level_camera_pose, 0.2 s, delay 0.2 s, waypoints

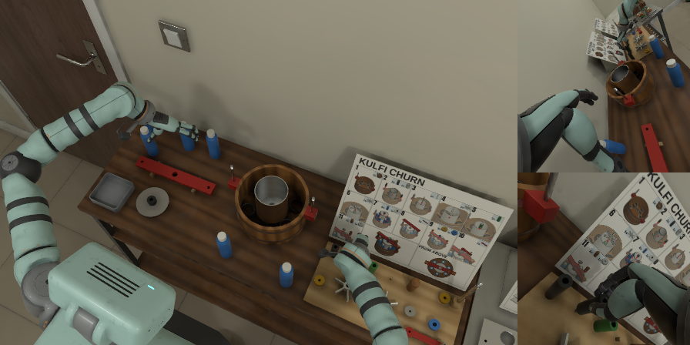R 230 1264 467, 0 100 0, 54 0 84, 13, tips 13 25 104, 18 48 105, 3 53 106. L -277 1058 724, 0 100 0, -100 0 -5, 81, tips 13 26 94, 18 -105 94, 4 -105 95. Base. Camera 1352, -3 86 50, 100 4 0
R558816367500600500554500584013t500500500i500500500m500500500 L431765431500600500400500495081t500500500i500500500m500500500 B500500500

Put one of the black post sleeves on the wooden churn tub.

R552795371500600500543500590000t501510497i499495497m500495498
